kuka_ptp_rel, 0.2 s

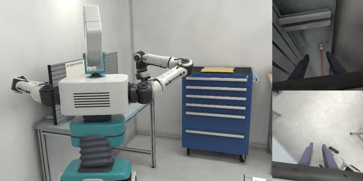R joints 118 52 -94 115 -74 106 -47, 392 -259 207, 6 -17 -98, -94 -34 0, 34. L joints 99 55 -115 69 -71 41 -12, 672 395 50, 54 -19 -82, 33 94 -1, 64. Torso joints 288. Base. Camera -1241 -260 621, 97 4 -22, 4 -100 -4

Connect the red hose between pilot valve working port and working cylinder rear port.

R: PTP_REL {A1 -0.02, A2 -0.01, A3 -0.01, A4 -0.05, A5 -0.02, A6 -0.01, A7 -0.05}
L: PTP_REL {A1 -0.16, A2 -0.26, A3 0.06, A4 -0.33, A5 0.12, A6 -0.02, A7 -0.09}
